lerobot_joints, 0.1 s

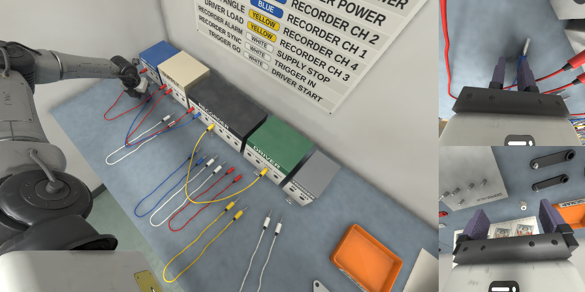R joints 8 84 -23 122 76 -81 35, 356 -446 957, 0 0 -100, 0 100 0, 94. L joints 35 90 -74 77 -87 41 28, 334 734 852, 16 13 -98, 64 -77 0, 25. Torso joints 380. Base. Head 50 62. Camera 201 49 1511, 30 36 -88, 77 -64 0
{"right_j1.pos": 8.1, "right_j2.pos": 83.5, "right_j3.pos": -23.1, "right_j4.pos": 122.3, "right_j5.pos": 76.4, "right_j6.pos": -81.0, "right_j7.pos": 35.1, "right_grip.pos": 100, "left_j1.pos": 34.7, "left_j2.pos": 89.8, "left_j3.pos": -73.8, "left_j4.pos": 77.1, "left_j5.pos": -87.0, "left_j6.pos": 41.2, "left_j7.pos": 28.5, "left_grip.pos": 27, "t1.pos": 380.2, "forward.pos": 0.0, "left.pos": 0.0, "turn_left.pos": 0.0, "pan.pos": 49.9, "tilt.pos": 61.9}

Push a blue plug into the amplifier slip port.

{"right_j1.pos": 8.1, "right_j2.pos": 83.5, "right_j3.pos": -23.1, "right_j4.pos": 122.3, "right_j5.pos": 76.4, "right_j6.pos": -81.0, "right_j7.pos": 35.0, "right_grip.pos": 100, "left_j1.pos": 35.0, "left_j2.pos": 89.4, "left_j3.pos": -73.4, "left_j4.pos": 77.8, "left_j5.pos": -88.5, "left_j6.pos": 41.9, "left_j7.pos": 30.2, "left_grip.pos": 27, "t1.pos": 380.2, "forward.pos": 0.0, "left.pos": 0.0, "turn_left.pos": 0.0, "pan.pos": 49.9, "tilt.pos": 61.9}
